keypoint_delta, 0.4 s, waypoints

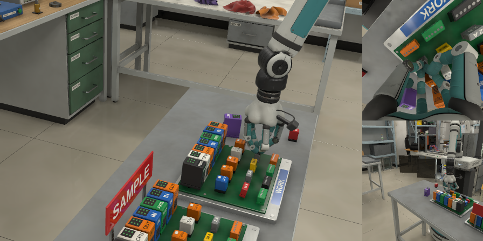R 264 639 1115, -1 100 0, -95 -1 33, 0, tips 0 -9 147, 26 -9 109, 6 5 146, -8 3 146, -25 -8 108. Base. Camera 685, 4 46 89, 100 -8 0

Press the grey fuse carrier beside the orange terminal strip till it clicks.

R501494497497500501506500498t500502499i500500500m499501501r501502501l500501501 B500500500
